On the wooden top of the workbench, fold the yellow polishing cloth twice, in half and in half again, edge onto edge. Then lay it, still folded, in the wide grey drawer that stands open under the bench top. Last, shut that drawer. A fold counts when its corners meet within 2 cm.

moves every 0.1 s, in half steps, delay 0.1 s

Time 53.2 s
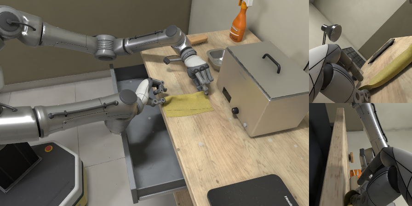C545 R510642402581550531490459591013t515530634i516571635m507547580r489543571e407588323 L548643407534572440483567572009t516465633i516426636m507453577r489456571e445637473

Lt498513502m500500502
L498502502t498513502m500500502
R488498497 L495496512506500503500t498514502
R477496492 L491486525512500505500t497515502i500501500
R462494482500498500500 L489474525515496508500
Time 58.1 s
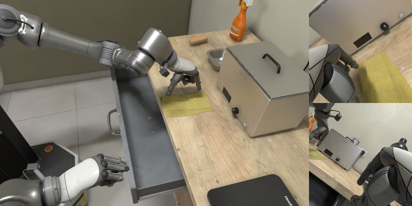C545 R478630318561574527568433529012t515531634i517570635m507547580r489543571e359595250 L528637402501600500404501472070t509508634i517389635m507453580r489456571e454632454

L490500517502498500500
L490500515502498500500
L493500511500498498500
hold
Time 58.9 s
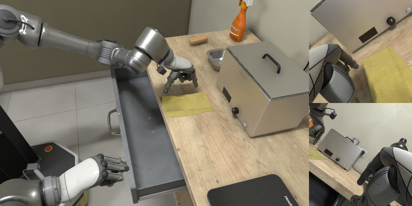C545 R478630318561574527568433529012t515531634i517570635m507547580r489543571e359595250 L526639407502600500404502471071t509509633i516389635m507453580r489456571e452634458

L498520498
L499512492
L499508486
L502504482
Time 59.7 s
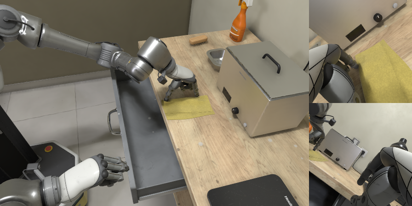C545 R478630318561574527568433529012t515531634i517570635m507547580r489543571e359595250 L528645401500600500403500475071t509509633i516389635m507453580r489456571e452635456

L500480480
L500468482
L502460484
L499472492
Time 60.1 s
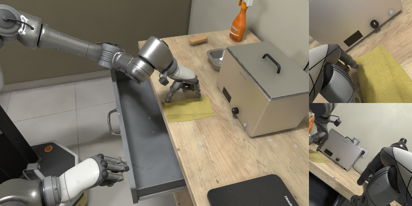C545 R478630318561574527568433529012t515531634i517570635m507547580r489543571e359595250 L528641397500600500403500475071t509509633i516389635m507453580r489456571e454633451

hold
L498498500
hold
hold
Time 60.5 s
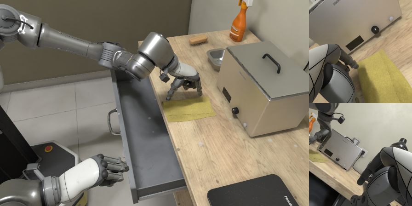C545 R478630318561574527568433529012t515531634i517570635m507547580r489543571e359595250 L529638396500600500403500475071t509509633i516389635m507453580r489456571e456631450

hold
R510504523500498498500t499496500i499504500 L496496504500500498500
R523510549500496498500t499492500i500508500 L495498506498500496500
R531514566500494498500t499490500i500511500 L497500508496502496500
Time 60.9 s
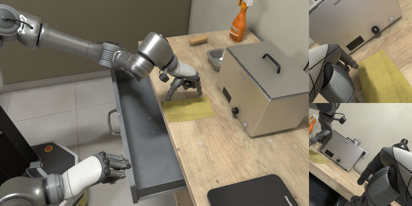C545 R480631321561574528567432530015t515529634i516572635m507548580r489543571e360596251 L528637396501600500403501475071t509509633i516389635m507453580r489456571e456632450

R536518576500492496500t498489500i500511500 L495498508496502496500
R538518580502492496500t498489500i499511500 L493496507496500496500
R538518580502494496500t499490500i500509500 L495498508496500496500
R538518580500494496500 L495498508497500494500
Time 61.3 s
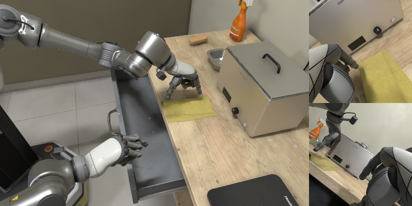C545 R488635338561572532564431533036t513515634i516587635m507548580r489543571e372601261 L528638398504600497403503476071t509509633i516389635m507453580r489456571e454633453

R536518580500494496500 L493496507497502494500
R536518582502492496500 L493498509499502494500
R536520580502492496500 L493498507498500496500
R534520580500494496500 L495498506496500496500
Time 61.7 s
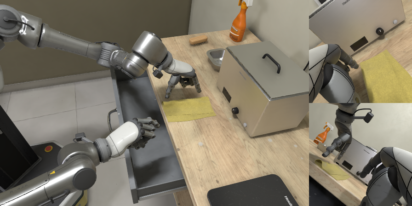C545 R497640356560571537561429536042t512511634i516591635m507548580r489543571e384605274 L528638400508600495403507477071t509509633i516389635m507453580r489456571e452635456

R532520582500494496500 L495498506496500496500
R530520580502494496500 L495498506498500496500
R529518573502494496500 L495496506498502496500
R522518559500496498500 L496498504
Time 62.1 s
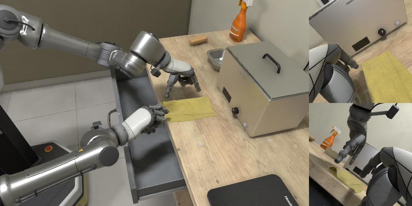C545 R505645374560569541557428539042t512511634i516591635m507548580r489543571e395606290 L527638401511599493403510477071t509509633i516389635m507453580r489456571e451637458

R514510544500498498500 L496498504498500498500
R506504523
hold
L496496498
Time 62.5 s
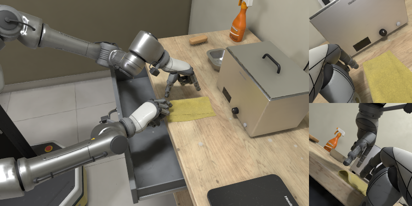C545 R508647382560568542556427540042t512511634i516591635m507548580r489543571e399606301 L527638402513599492403511477071t509509633i516389635m507453580r489456571e450637460

hold
R496500500
R494510499500498500500 L496500500
R494518499 L496502500
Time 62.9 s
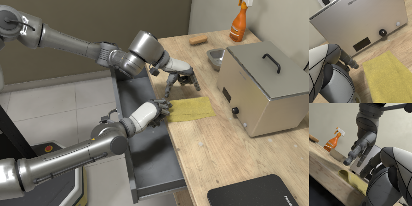C545 R508648382560568542556427540042t512511634i516591635m507548580r489543571e399606301 L527638401513599492403511477071t509509633i516389635m507453580r489456571e450637459

R496520498 L496504500
R496520496 L498506498
R496514496 L498508498
R496506498 L498508496
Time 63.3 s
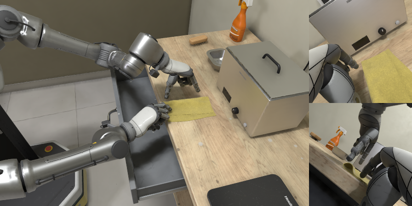C545 R508653382559568542556427540042t512511634i516591635m507548580r489543571e399608302 L527640401513599492403511477071t509509633i516389635m507453580r489456571e449638460

L499508492
R496500500 L499506490
L499506488
R496498500 L499506488
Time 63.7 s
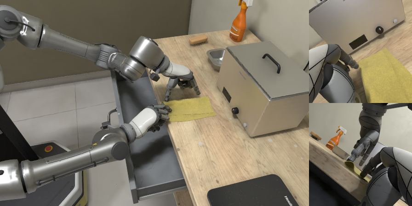C545 R508653382559568542555427540043t512511634i516592635m507548580r489543571e399608303 L528642400513599492403511477071t509509633i516389635m507453580r489456571e449639459

L499506492
L499504494
L498504496
L498504498
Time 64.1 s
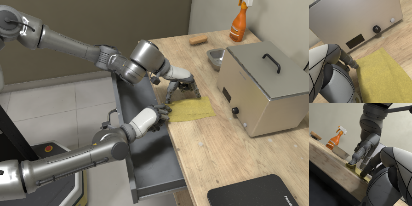C545 R508653382559568542555427540043t512511634i516592635m507548580r489543571e399608302 L528644398513599492403511477071t509509633i516389635m507453580r489456571e449640457

Ri500498500
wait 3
R496500500i499498501 L498504500
L498506500
R498500498 L496506500
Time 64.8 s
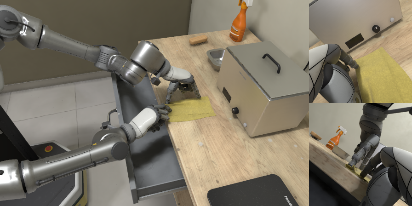C545 R508653382559568542555427540043t512510634i516592635m507548580r489543571e399608303 L528644398512599492403510477071t509509633i516389635m507453580r489456571e449640457

R499502494
R499500490i501497500 L498506498
R499500486i501496499
R502500484
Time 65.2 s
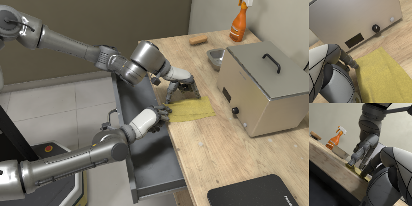C545 R508653381560568543555427540044t512510634i516593636m507548580r489543571e399608302 L528644398512599492403510477071t509509633i516389635m507453580r489456571e449640457

R502500484
R499500486i500496500 L498506500
R499500486i500496500
R499500490i500495500 Lt500499500
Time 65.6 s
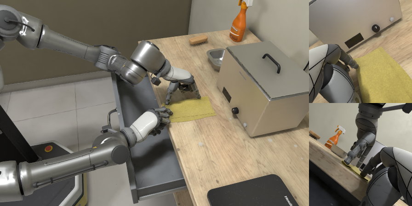C545 R509653378560568543555427540043t512510634i516592635m507548580r489543571e399607301 L528644398512599492403510477071t509509633i516389635m507453580r489456571e449640457

R499500494
Lt500498500
hold
L496506500502500498500t500497501
Ri499494500 Lt501495501e499498506
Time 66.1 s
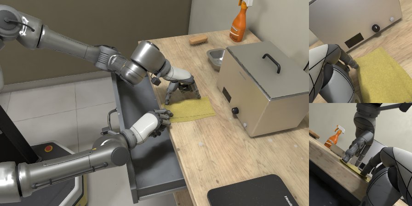C545 R509654376560568543555427540043t512510634i517592635m507548580r489543571e399606301 L528644398512599492403510477071t509509633i516389635m507453580r489456571e449640457

hold
hold
R498500498 L500496500
Ri500494501 L500486500
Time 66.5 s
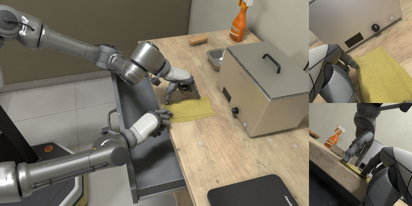C545 R509654376560568543555427540043t512510634i516592635m507548580r489543571e399606301 L528644398511599492403509477070t509508633i516389635m507453580r489456571e449639457

L498476500t500499501
L496470500t499503500
R496500498 L496470500t499504500
R497500494i500493500 L498474500
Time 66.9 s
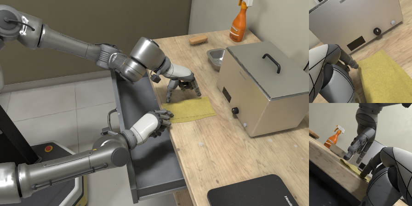C545 R509653376560568543555427540043t512510634i516592636m507548580r489543571e399606301 L528640398512599493403510477068t509506634i516389635m507453580r489456571e450638457

R497500492 L498478498
R499500492 L498482498
R499500492i501493499 L498488500
R497500494 L498492500
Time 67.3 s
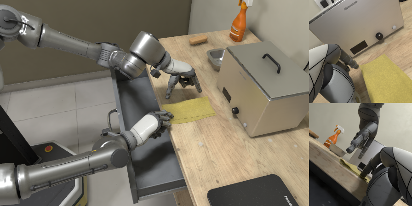C545 R509653374560568543555427540043t512510634i516591636m507548580r489543571e399605300 L528636398512599493403510477071t509508633i516389635m507453580r489456571e452636456

R496502496
hold
hold
R492480497500502502500 L498498496t500497500i500502500
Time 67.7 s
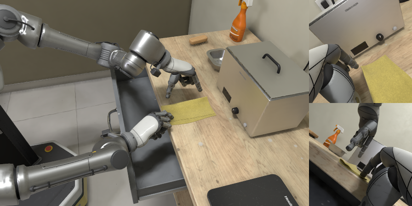C545 R509653374560568543555427540043t512510634i516591635m507548580r489543571e399605300 L528635398512599493403510477071t509509633i516389635m507453580r489456571e452635456

R487458493500504502500 L501498494500500502500t501494500i500505500
R478444480500506502500i500499501 L501496490502500504500t501492500i500508500
R468444462498508502500i500505501 L501494488t501491500i500509500
R461454448500506502500i500505500 L501496488502500502500t502490500i500510500
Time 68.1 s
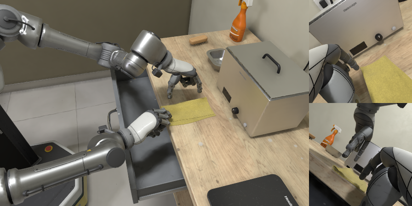C545 R507646371560569540557428538040t512510634i517585635m507548580r489543571e396603293 L529635397511599493403509477062t510502634i516396635m507453580r489456571e453635454

R460466440500506502500 L501498488504500504500t502490500i500510500
R460470438500506502500i500502500 L503498486504500504500t502489500i500510500
R458472435500506502500 L505496486502500504500t502489500i500510500
R458476435500506504500 L505496486502500504500t502489500i500510500
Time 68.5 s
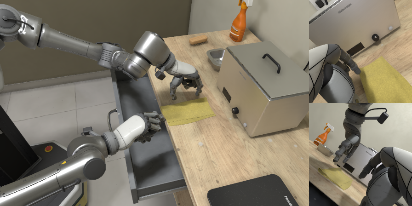C545 R499638358561570536561429536042t512511634i516591635m507548580r489543571e387604278 L530635394507600495403506478042t512490634i516409635m507453580r489456571e455633451

R459480433500506504500 L504496484504500504500t501491500i500511500
R459484431498506502500 L504496484504500504500t501492500i500511500
R459488433498506502500 L503496486502500504500t501494500i500504500
R459488433500506504500 L503498488502498504500t501494500i500504500
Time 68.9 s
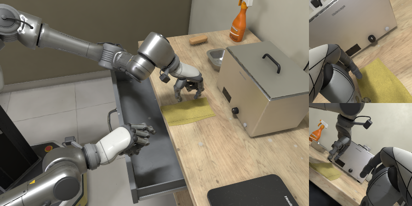C545 R491634343562572532564431533043t512510634i516591636m507548580r489543571e377604265 L531635391504600497403503478023t514477634i516422635m507453580r489456571e457631447

R461486432500506504500 L503496488502498504500t499499500i500505500
R461486432500506502500 L503496488502500504500t500487497i502518496m500500498r500500498
R460488436500506502500 L501498490t500500501i500501500m500500501r500501500
R465490446500504502500 L501496492502500502500t500497500i500503500m500500501
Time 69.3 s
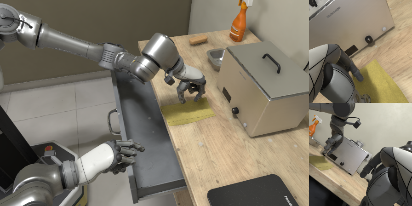C545 R483631327562573528567432530043t512510634i516591636m507548580r489543571e366600255 L532635388500600498403499477012t515471633i517431635m507453579r489456571e458629443

R474492459500502502500 L501496494t499504501i499492502r500500501
R486496478
R494498495
hold
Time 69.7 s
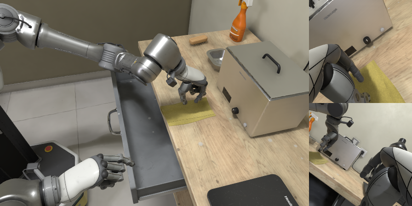C545 R478630318562574527568433529043t512510634i516591636m507548580r489543571e359595250 L533635387499600499403498477013t515471634i517429635m507453580r489457571e459628441

hold
hold
hold
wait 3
L496522500502500500500t499504500i499496500
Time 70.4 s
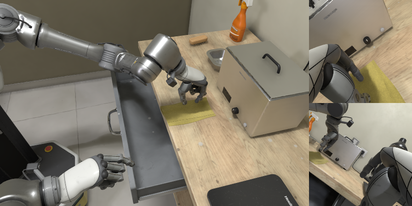C545 R478630318561574527568433529043t512510634i516591636m507548580r489543571e359594250 L533635387499600499403498477014t515471634i517428635m507453580r489456571e459628441

L494544499
R498498502 L494546499
L496534500i500499500e493512505
L498524500
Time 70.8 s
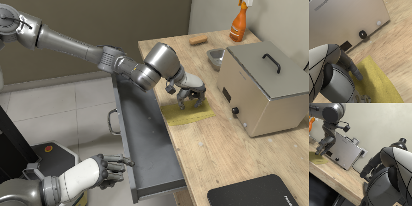C545 R478630318561574527568433529043t512510634i516591636m507548580r489543571e359594250 L532642387498600500403498477020t514475634i516424636m507453580r489456571e457631442

L498516500
L496512500
hold
L498510500
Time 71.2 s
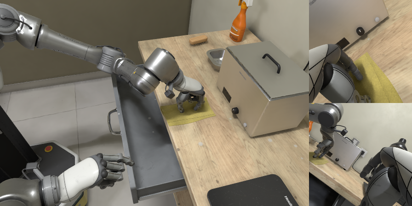C545 R478630318561574527568433529043t512510634i516591636m507548580r489543571e359594250 L532645387499600500403499477020t514475634i516424635m507453580r489456571e456632443

hold
Lt500499500i500501500
Lt501496500i500504500
hold
L498512500t501496500
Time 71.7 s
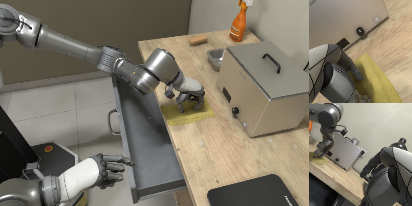C545 R478630318561574527568433529043t512510634i516591636m507548580r489543571e359594250 L532645387500600500403500477018t515473634i516425635m507453580r489456571e456632443

Lt500496500i500505500
hold
Lt501496500i501500500
hold
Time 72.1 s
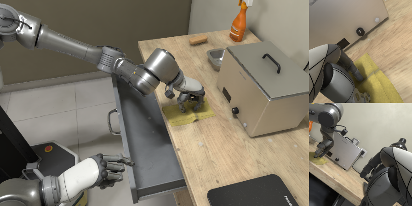C545 R478630318561574527568433529043t512510634i516591636m507548580r489543571e359594250 L533645387500600500403500477014t515469634i516425636m507453580r489456571e456632443

Lt501497500
L496510500t500497500
Lt501497500
L498512500t501496500i500499500
hold
Lt501496500
hold
R500500502 Lt501496500i500499500
Lt501496500
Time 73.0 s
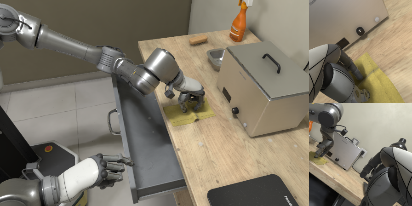C545 R478630318561574527568433529043t512510634i516591636m507548580r489543571e359594250 L532645387499600500403499477009t516464634i516423635m507453580r489456571e456632443

Lt501496500
L498510500t501493497i501507499m500500499
Lt502478491i503522494m500500497r500500497
Lt504467483i505535487m500500496
L496508500t503471484i505530487m500500496r500500497
L496508500t502474486m500500497r500500497
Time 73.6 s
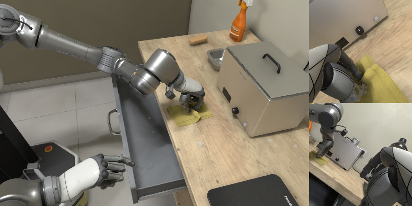C545 R478630318561574527568433529043t512510634i516591636m507548580r489543571e359594250 L533646387499600500403499477000t519451630i520435632m507453578r489456569e456633443

Lt502475486m500500497r500500497
Lt503473485i503527487m500500497r500499497
L498510504t503473485m500500497r500499497
Lt503473485i504528487m500500497r500499497
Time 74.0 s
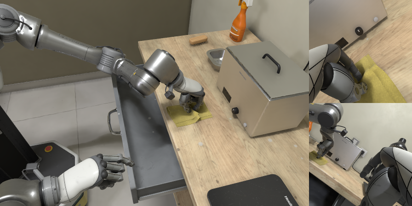C545 R478630318561574527568433529043t512510634i516591636m507548580r489543571e359594250 L532646386499600500403499477000t519451630i518435632m507453573r489456565e456633443

Lt503473485m500500497r500499497
Lt503473485m500499497
Lt503473485r500499498
Lt503472485m500499498r500499499
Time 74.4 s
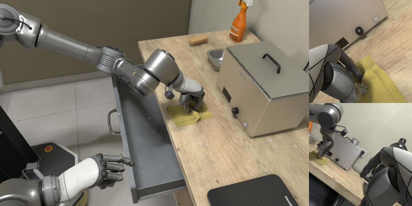C545 R478630318561574527568433529043t512510634i516591636m507548580r489543571e359594250 L532646386500600500403499477000t519450631i519435633m507453569r489455561e456633443

L498508504502500504500t503472484i504529486m500499499
L500488504499500512500t503472484
L504462504496500522500t503472484
L504434504495500528500t503472484i505530486
